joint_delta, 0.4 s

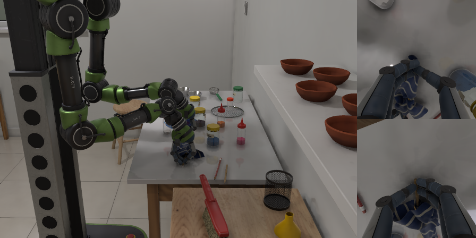R joints -38 -5 104 -29 -71 -132, 425 -17 15, 0 0 -100, -99 13 0, 0, tips 0 -9 144, 12 8 145, -12 8 145. L joints -12 -16 117 -17 -64 -154, 421 181 33, 0 0 -100, 98 21 0, 0, tips 0 3 141, 12 -2 143, -12 -7 145. Torso joints 618. Base. Camera 507 -1347 728, -7 93 -37, 100 7 -1

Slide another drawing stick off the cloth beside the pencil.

R500500494499503502500t500502499i500499500m500498500 L522501501510501484500t500487494i500508496m500513494 B500500500
